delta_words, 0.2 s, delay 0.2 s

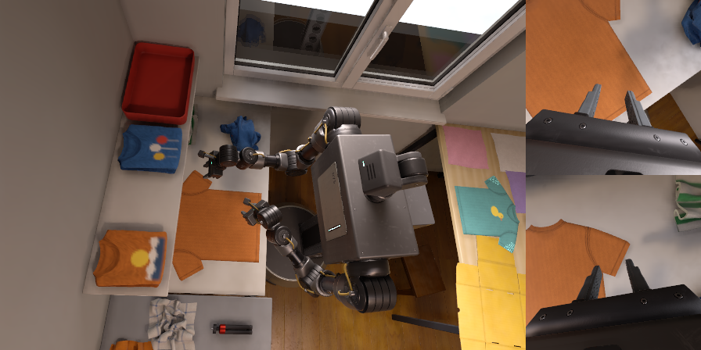R -71 1309 472, -45 89 -2, -4 0 100, 44. L 123 1306 301, -32 88 34, 73 1 68, 44. Base. Camera 1434, 13 93 33, 99 -14 0

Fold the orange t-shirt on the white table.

R left 35 down 38 away 11 cw 1 tipright 1 L right 31 down 40 away 61 cw 8 B500500500
